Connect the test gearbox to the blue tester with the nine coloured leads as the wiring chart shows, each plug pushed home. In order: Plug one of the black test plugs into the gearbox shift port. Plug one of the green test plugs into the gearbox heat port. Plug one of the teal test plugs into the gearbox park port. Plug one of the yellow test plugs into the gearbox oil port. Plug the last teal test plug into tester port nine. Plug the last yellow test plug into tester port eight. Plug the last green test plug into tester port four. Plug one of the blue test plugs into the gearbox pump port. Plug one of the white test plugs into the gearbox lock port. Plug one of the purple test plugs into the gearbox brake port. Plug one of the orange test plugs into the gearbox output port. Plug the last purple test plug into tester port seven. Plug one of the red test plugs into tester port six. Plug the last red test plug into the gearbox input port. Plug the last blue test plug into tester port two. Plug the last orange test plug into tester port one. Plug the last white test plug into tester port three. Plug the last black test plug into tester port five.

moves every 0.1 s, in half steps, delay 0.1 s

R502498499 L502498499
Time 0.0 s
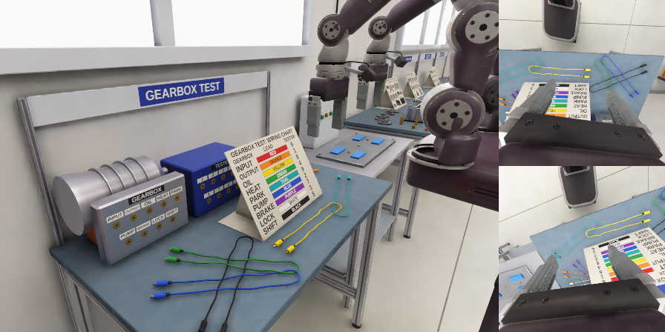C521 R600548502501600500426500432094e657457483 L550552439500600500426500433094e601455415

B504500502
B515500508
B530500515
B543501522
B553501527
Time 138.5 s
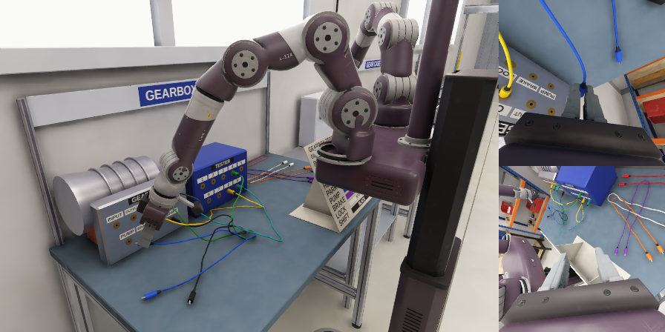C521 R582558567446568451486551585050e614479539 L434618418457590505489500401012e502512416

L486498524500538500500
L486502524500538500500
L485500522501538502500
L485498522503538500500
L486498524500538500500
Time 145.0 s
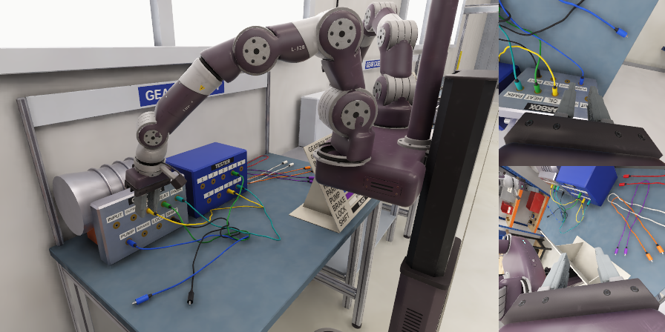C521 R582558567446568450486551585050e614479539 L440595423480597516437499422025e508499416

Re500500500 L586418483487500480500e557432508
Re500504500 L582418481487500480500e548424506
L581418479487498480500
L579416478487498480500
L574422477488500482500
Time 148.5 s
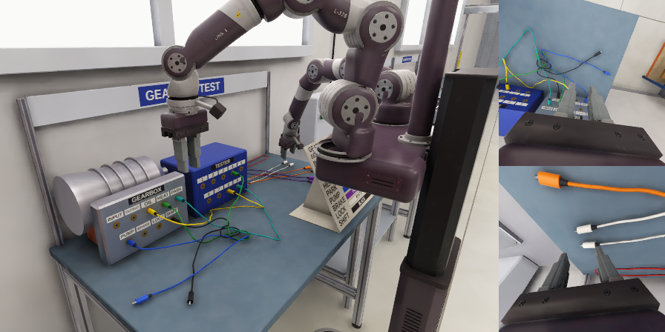C521 R552632620508587549411529464050e570525558 L467568417500600500438500422025e528477418

R501498476514606527500
R499496473514594524500
R497498467513582523500
R495498465511572520500
R495498468510560515500
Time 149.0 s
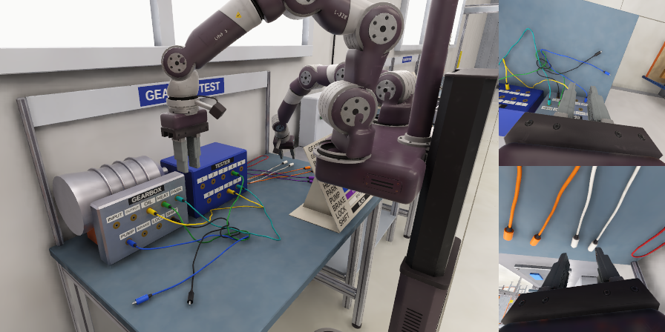C521 R551632613529585543411508545050e563530553 L467568417500600500438500422025e528477418

R494498474506548511500
R498500478503534508500
R499500486502522506500
R501500492
hold
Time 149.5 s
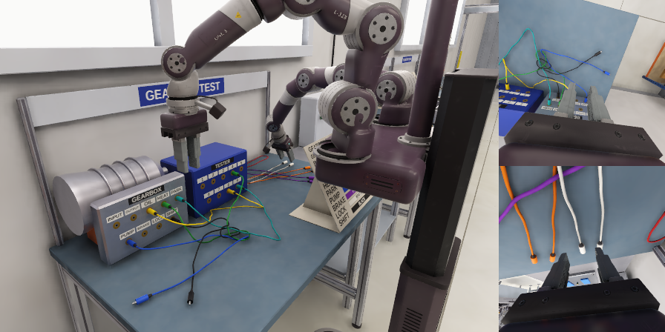C521 R550632608535586537427500568050e561531552 L467568417500600500438501422025e528477418

R502498499500500500500
hold
R502498499
hold
hold
R503498500
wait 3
R523512520500500500477
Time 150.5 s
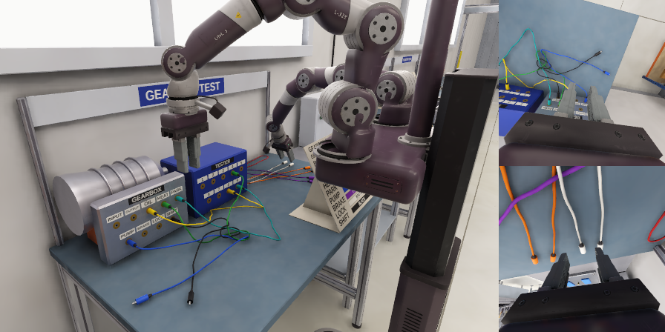C521 R550632609535586537427500568050e561531552 L467568417500600500438501422025e528477418

R539526536503500500500
R532536531
R514536512
R504528499
R500516497
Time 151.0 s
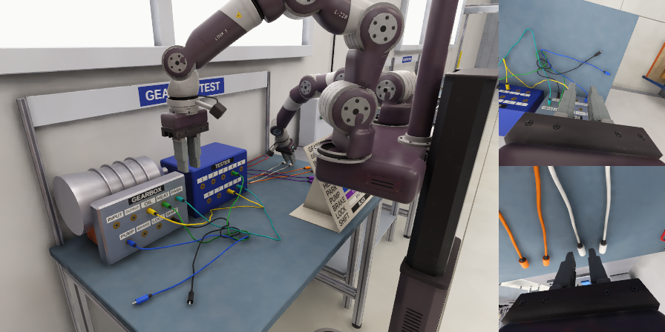C521 R555640614535586538427500568027e565540554 L467567417500600500438500422025e528477418

hold
hold
hold
R503500500500500500473
hold
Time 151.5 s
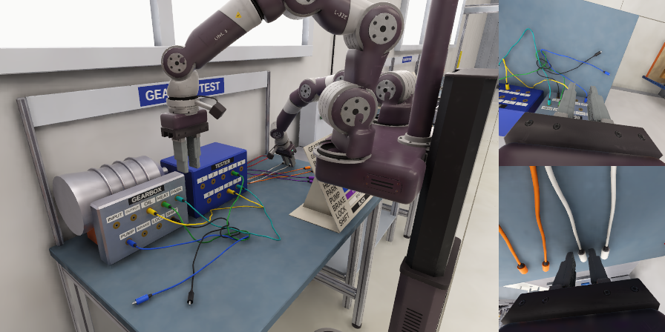C521 R555641614535585538427499568027e565541554 L467568417500600500438500422025e528477418

R502498499
hold
hold
hold
hold
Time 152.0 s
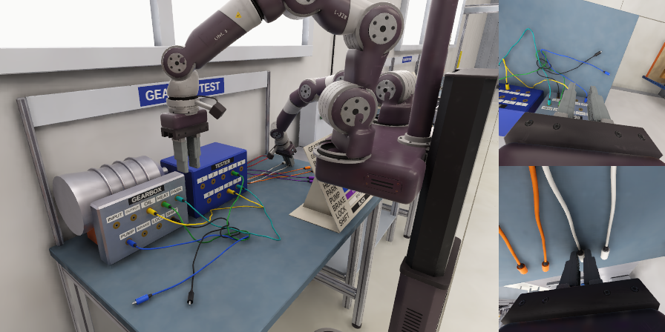C521 R555641614535585538427500568013e565541554 L467568417500600500438501422025e528477418

hold
R500490497
R497454490500496500500
R493418478500490500500
R481418447500480500500
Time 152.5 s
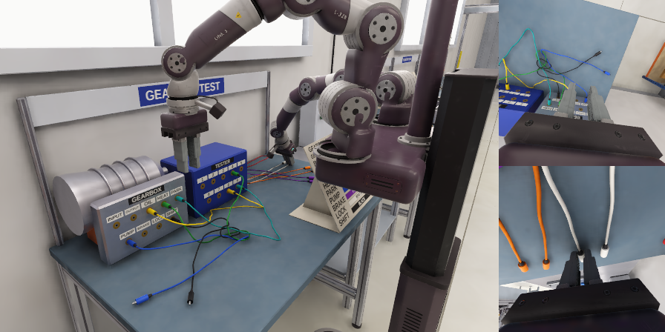C521 R555638613535585539426499567013e564537554 L467568417500600500438500422025e528477418

R469440415499470498500
R461458396499464498500
R458468393497464500500
R458478393497464500500
R457482391499462498500
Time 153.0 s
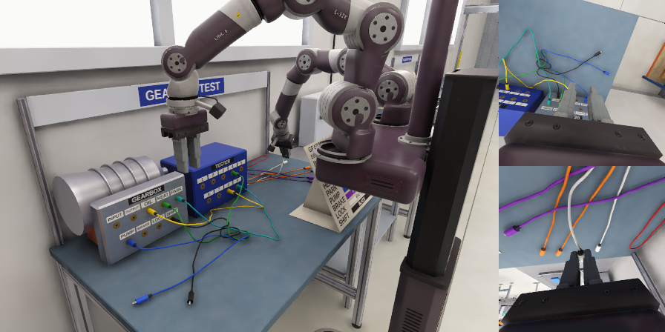C521 R545622591521585548410499543013e557511539 L467568417500600500438501422025e528477418

R456484390499462498500
R456484390497462500500
R454484391497462500500
R453480392499462498500
R451478393500462500500
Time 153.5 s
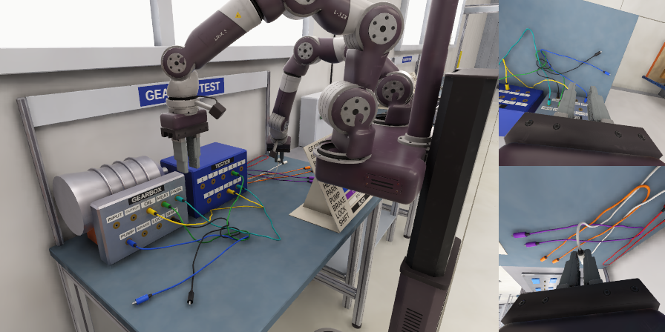C521 R533618563505585552400500510013e552503519 L467568417500600500438501422025e528477418

R450478392498460501500
R451480393497462500500
R451480393499464498500
R450484392500464500500
R450488389498464501500
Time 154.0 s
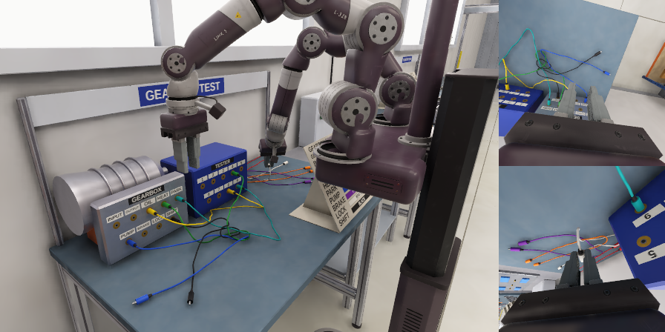C521 R519612535488585551403500476013e551498500 L467568417500600500438501422025e528477418

R453492389497466500500
R455492388497466500500
R458498386498466501500
R459502384498464501500
R468508382498462501500
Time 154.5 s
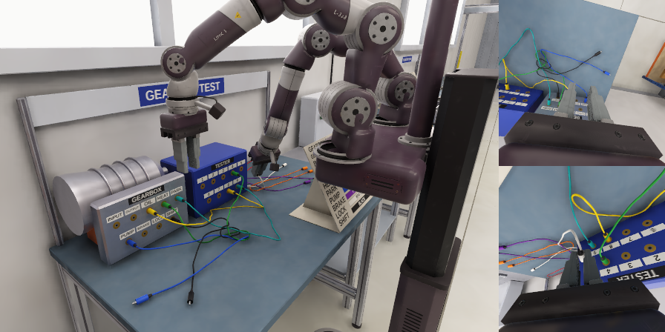C521 R507611507473585545414500448013e550499482 L466568417500600500438501422025e528477418

R476512383498462501500
R489522383500460500500
R497528390500462500500
R502520429498474501500
R503508472
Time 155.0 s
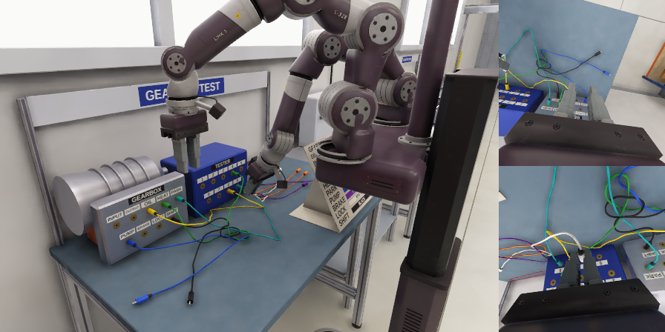C521 R502615480461585536434501425013e552503469 L467568416500600500438501422025e528477418

R502500496497498500500
hold
hold
hold
hold
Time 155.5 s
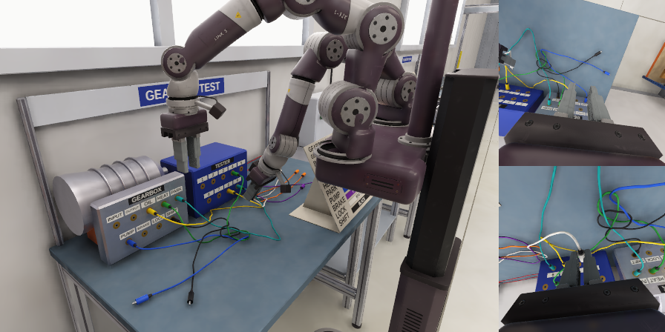C521 R502616477459585533437500422013e553504468 L467568417500600500438501422025e528477418

hold
B500502500
B500510500
B501522500
L498500494500500500500 B502534500
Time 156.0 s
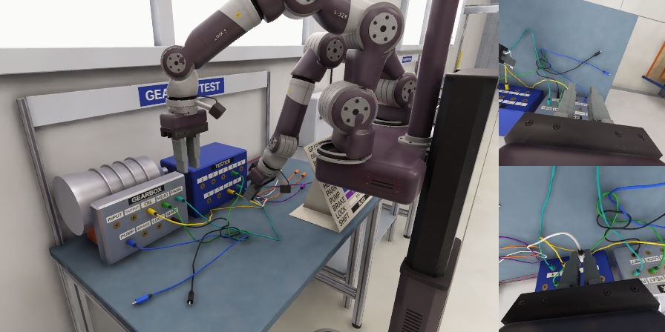C521 R501616475459585533437500422013e550504465 L466567415500600500438500422025e525477415

R497500492 B502544500
B502552500
B502557500
B503560501
B503560501
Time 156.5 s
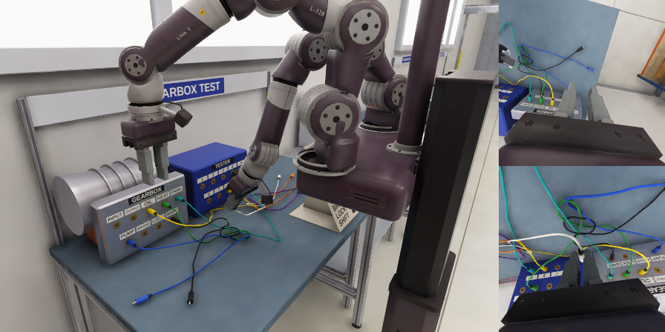C521 R486616458459585533437500422013e536504449 L450568398500600500438500422025e511477400

B503556500
B502550500
B502542500
B501532500
B501520500
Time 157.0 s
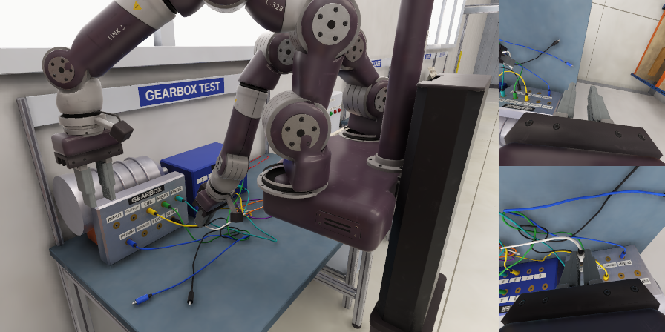C521 R467616437459585533437500422013e518504428 L431568376500600500438501422025e493477379

hold
hold
hold
hold
hold
